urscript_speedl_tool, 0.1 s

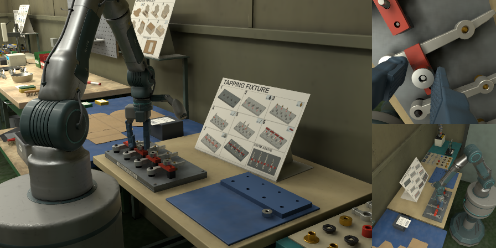R -158 494 1431, 0 100 0, 99 0 -16, 35. Base. Camera 560, -1 28 96, 100 3 0

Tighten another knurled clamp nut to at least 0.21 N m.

speedl(in_tool([0.000, 0.000, 0.000, 0.00, 0.00, 0.00]), a=5)
rq_move(135)
set_base([0.000, 0.000, 0.00])
